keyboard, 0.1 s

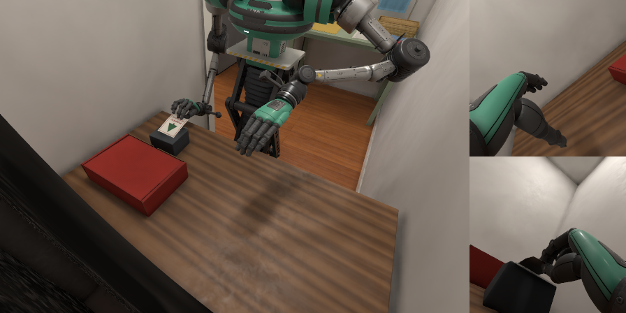R -213 597 834, -45 14 -88, -6 -99 -13, 0, tips 13 41 123, 23 50 122, 7 52 121, -12 70 122, -28 72 109. L 64 418 470, -28 90 -33, 59 43 68, 96, tips 15 12 123, 21 -106 124, 4 -106 126, -13 -107 122, -28 -104 102. Base. Camera 694, 3 70 71, 100 -4 0

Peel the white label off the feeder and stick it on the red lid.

R> a1 r6 s2 index -2 -2 -1
